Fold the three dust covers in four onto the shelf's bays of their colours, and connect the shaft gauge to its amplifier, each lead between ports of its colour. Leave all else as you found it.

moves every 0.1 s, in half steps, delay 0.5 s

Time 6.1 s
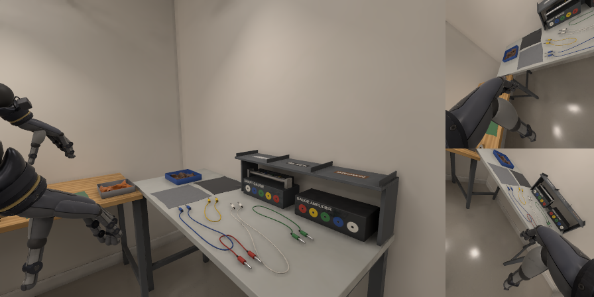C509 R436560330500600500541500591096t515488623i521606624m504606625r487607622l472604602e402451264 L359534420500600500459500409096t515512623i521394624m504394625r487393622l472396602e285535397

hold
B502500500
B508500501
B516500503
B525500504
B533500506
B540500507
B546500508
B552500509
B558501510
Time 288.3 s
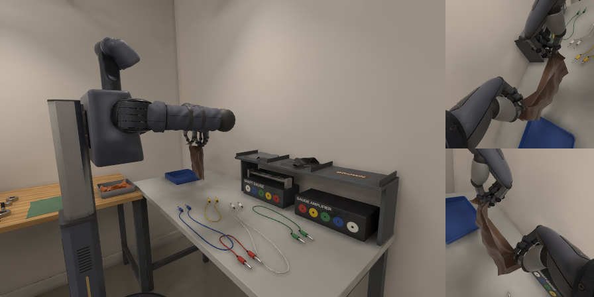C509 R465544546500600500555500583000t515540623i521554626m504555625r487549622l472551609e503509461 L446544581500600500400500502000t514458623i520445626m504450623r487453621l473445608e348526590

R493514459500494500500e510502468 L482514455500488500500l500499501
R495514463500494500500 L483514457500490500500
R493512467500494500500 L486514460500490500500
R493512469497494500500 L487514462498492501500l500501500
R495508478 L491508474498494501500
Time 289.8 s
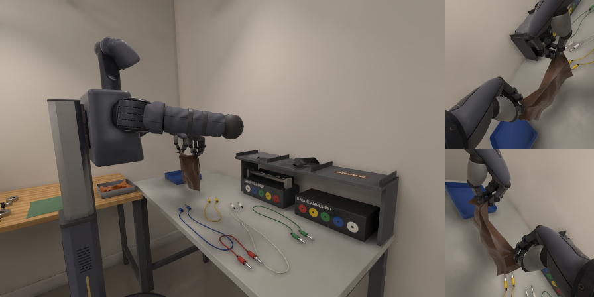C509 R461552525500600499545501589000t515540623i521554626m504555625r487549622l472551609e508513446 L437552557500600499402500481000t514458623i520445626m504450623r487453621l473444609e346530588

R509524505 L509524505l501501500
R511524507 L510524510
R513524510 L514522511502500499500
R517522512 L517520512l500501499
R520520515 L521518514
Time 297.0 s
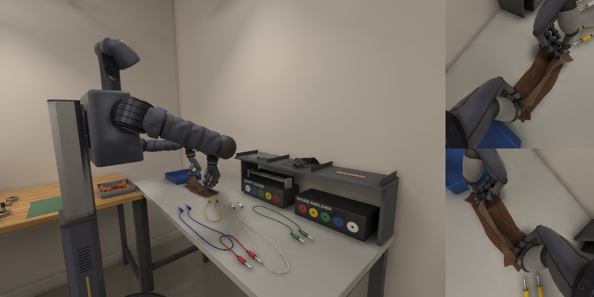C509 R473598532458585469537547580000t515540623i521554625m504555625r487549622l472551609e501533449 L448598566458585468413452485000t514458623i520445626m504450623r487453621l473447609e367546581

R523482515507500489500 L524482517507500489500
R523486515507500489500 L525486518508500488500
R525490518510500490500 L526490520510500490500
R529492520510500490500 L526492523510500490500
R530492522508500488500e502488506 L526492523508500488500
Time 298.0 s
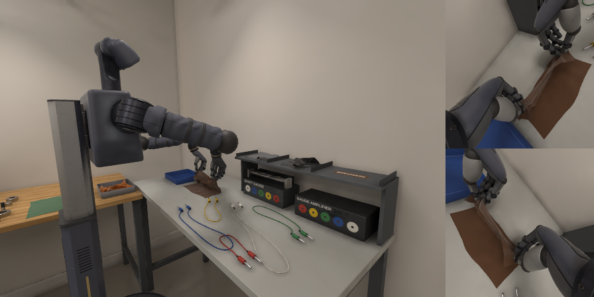C509 R485590540474595480544530585000t515540623i521554626m504555625r487549622l472551609e503528450 L459590575474595480407470480000t514458623i520445626m504450623r487453621l473447609e369544583

R528514518506500492500 L527512517506500492500
R524516517506500492500 L524514517506500492500
R520518515506500492500 L521516516505500493500
R517518515505500493500 L518516516505500493500
R519516513505500493500 L517516515505500493500
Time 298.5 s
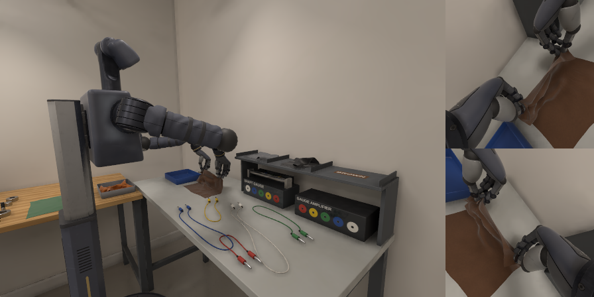C509 R494590547484598488546518587000t515540623i521554626m504555625r487549622l472551609e502527453 L468590582484598488404481478000t514458623i520445626m504450623r487453621l473447609e372544582

R516514510503500495500 L516516513505500493500
R509508505 L509510508
R501502502502500499500
hold
hold
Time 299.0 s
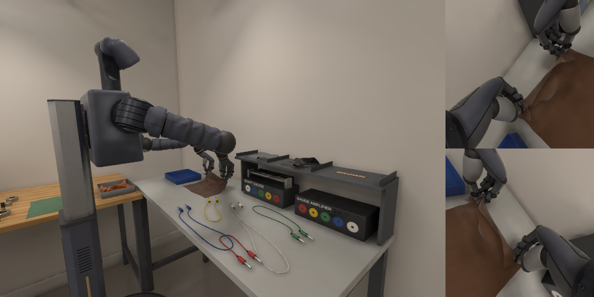C509 R499594552490599493547511587000t515540623i521554626m504555625r487549622l472551609e501529455 L474595587490599492403488478000t514458623i520445626m504450623r487453621l473447609e375546580

hold
R496496495 L495494497498500501500
R490490490498502501500 L490488490
R486486489497500503500 L486484489498500501500
R486488486497500503500 L483486488498500504500e489490509
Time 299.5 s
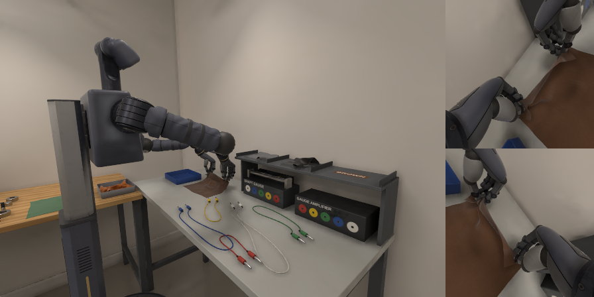C509 R501595553492599494547509588000t515540623i521554626m504555625r487549622l472551609e500530455 L475596588492599494403490477000t514458623i520445626m504450623r487453621l473447609e376546580

R483492485498500504500 L481490487497500505500e489490509
R482496484497500505500 L480496485497500505500
R479500484495500507500e505494493 L477500485497500505500
R479502484495500507500 L477502485497500505500
R478502482495500507500 L476502483495500507500
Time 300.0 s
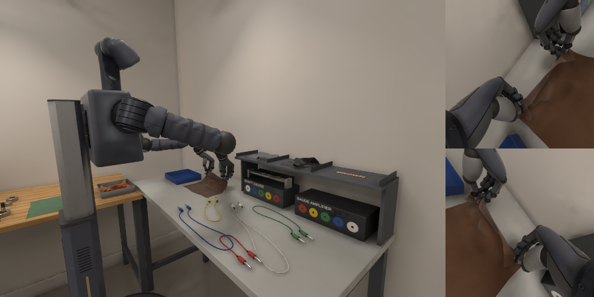C509 R498593550490599493548511587000t515540623i521554626m504555625r487549622l472551609e501529453 L472593586490599492403489477000t514458623i520445626m504450623r487453621l473447609e373545581

R476502481495500507500 L476504483495500507500
R478502482497500505500 L476506483495500507500
R479506484494500505500 L475506482495500507500
R478510482494500505500 L478506482494500505500
R475512482495500507500 L477508485495500507500
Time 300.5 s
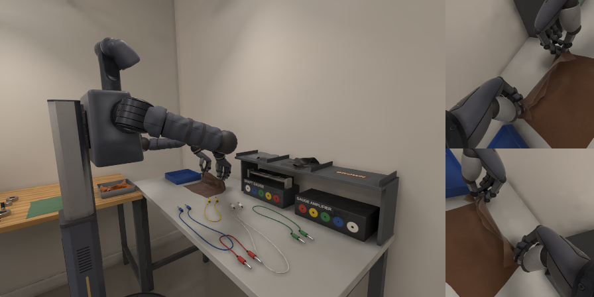C509 R492593546485598489547517587000t515540623i521554626m504555625r487549622l472551609e502529451 L466593581485598489404483478000t514458623i520445626m504450623r487453621l473447609e370545582

R475512482495500507500 L477508485495500507500
R478512482495500507500 L478510482495500507500
R480512482497500505500 L478510482497500505500
R480510482498500504500 L478510482497502505500
R480510482497500503500 L479510484
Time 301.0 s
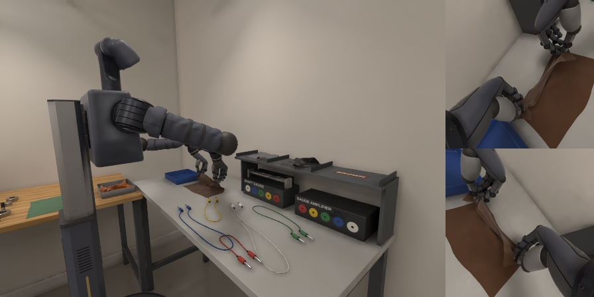C509 R486595541480597485546523586000t515540623i521554626m504555625r487549622l472551609e502530449 L460595577480597484405477478000t514458623i520445626m504450623r487453621l473447609e366545582

R480510485497500503500e500500497 L479510486497500503500
R481508487497500503500 L480510488497500503500
R483506488498500504500 L483508488497500503500
R484508487498498504500 L484508487498500504500
R487506490 L487508487
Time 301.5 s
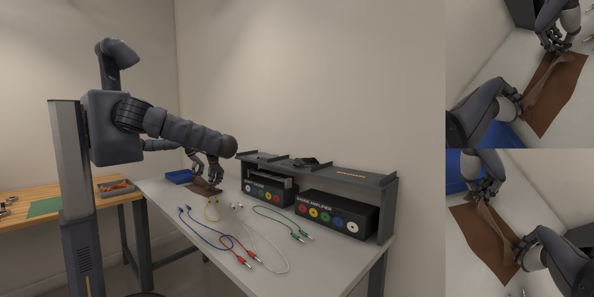C509 R480598536476595482545528585000t515540623i521554625m504555625r487549622l472551609e502532447 L454597572475595481406472480000t514458623i520445626m504450623r487453621l473447609e363546582

R492504494498500501500 L491506492
hold
L500500500
hold
hold
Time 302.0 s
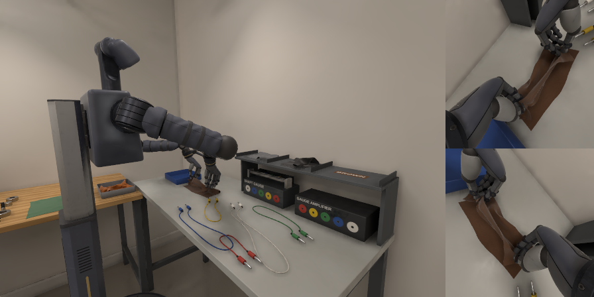C509 R475600533473594480544530585000t515540623i521554625m504555625r487549622l472551609e502533446 L449600568473594479407469480000t514458623i520445626m504450623r487453621l473447609e360547581

R505490503 L505490503
R511482507502500499500 L512482508502500499500
R514476511502500496500 L516476513
R517476515502500496500 L517476515502500496500
R521478516502500496500 L520478518502500496500
R527484517503500497500 L522484521502500496500
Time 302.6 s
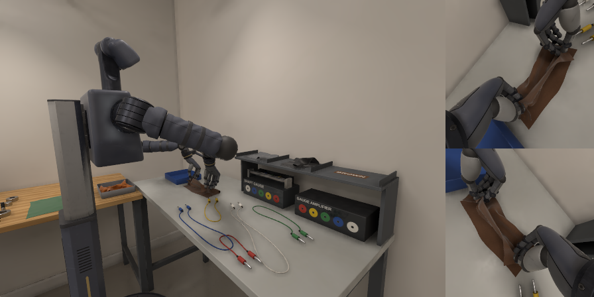C509 R475599533473594480544531584000t515540623i521554625m504555625r487549622l472551609e502533446 L449600568473594479407469480000t514458623i520445626m504450623r487453621l473447609e360547581

R531486519505500496500 L525486521503500497500
R533486522503500495500 L527486524505500496500
R532486523503500495500 L530488524503500495500
R530488524503500495500 L533492525503500495500
R529492523503500495500e500486516 L532496523505500493500
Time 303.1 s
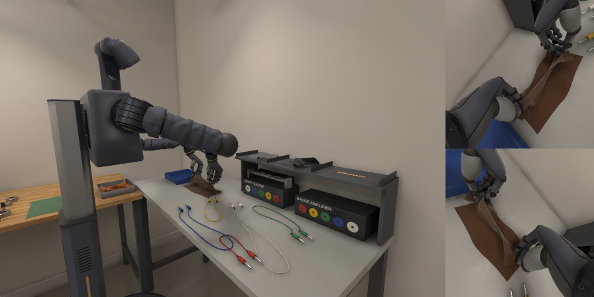C509 R481594537476595482545528585000t515540623i521554626m504555625r487549622l472551609e503530447 L454594573476595481406472480000t514458623i520445626m504450623r487453621l473447609e363545582

R529496523503500495500 L529500520505500493500
R529500523505500493500 L528502518505500493500
R528504521505500493500 L526502520505500496500
R528506518505500496500 L525504518505500496500
R524508517505500496500 L524508517503500495500
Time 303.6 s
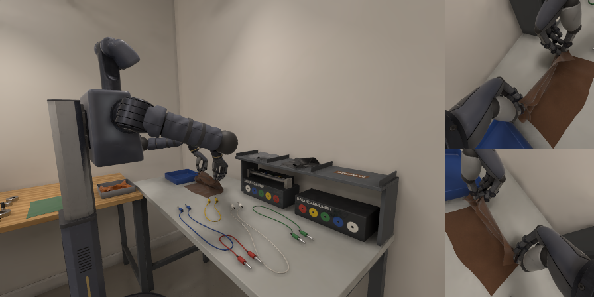C509 R489591544480597485546523586000t515540623i521554626m504555625r487549622l472551609e503528451 L463592579480597484405477479000t514458623i520445626m504450623r487453621l473447609e369544582

R521510516503500495500 L521510516503500495500
R520508515503500495500 L518508516503500495500
R513506507 L510506510
hold
hold
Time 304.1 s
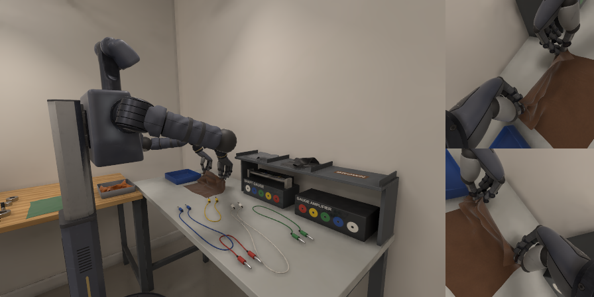C509 R497592549484598488547518587000t515540623i521554626m504555625r487549622l472551609e502528454 L470593584484598488404482478000t514458623i520445626m504450623r487453621l473447609e374544581

hold
R500498500
hold
R499500498
R493498495497500503500 L495498497498500504500
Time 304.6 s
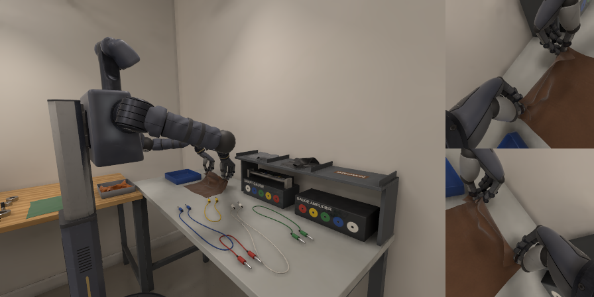C509 R499593551486599490547515587000t515540623i521554626m504555625r487549622l472551609e501528455 L473594586486598489404484478000t514458623i520445626m504450623r487453621l473447609e376545580

R488498492497500505500 L488496492497500505500
R484496490495500507500 L484494490495500507500
R483500488495500507500 L484494490495500507500
R483498488494500508500 L484496487495500507500
R483500485494500508500 L484500487494500508500e497492505
R483500485494500508500 L484500487492500509500
R483504485494500508500 L486498486494500508500
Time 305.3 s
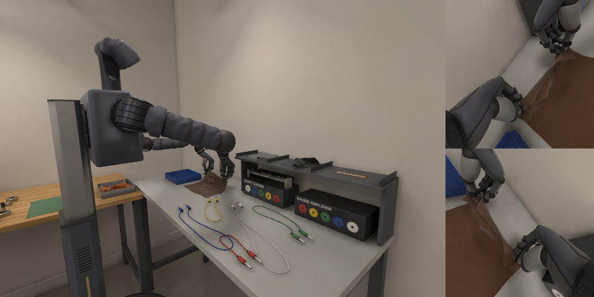C509 R498593550484598488547518587000t515540623i521554626m504555625r487549622l472551609e501528455 L471594585484598487404481478000t514458623i520445626m504450623r487453621l473447609e376544581

R484506487492500509500 L484504487495500509500
R484510487492500509500 L483510488493500511500
R484514487493500511500 L484514490492502509500
R486518486493500511500 L487518490492502509500
R487520487492500509500 L487522487492500509500
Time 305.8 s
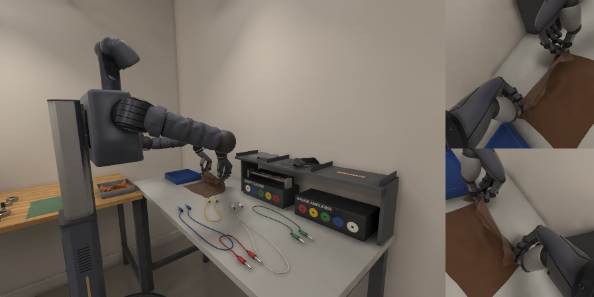C509 R493593547478596483545525585000t515540623i521554626m504555625r487549622l472551609e501528454 L467593582478596482406474479000t514458623i520445626m504450623r487453621l473447609e375543581

R484520490494500508500 L486522486493500511500
R484518490494500508500 L484520487495500509500
R484518490494500508500 L486516489494500508500
R484516490494500508500e497504503 L486516489494500508500
R486514489494500508500e498502501 L486514489495500507500
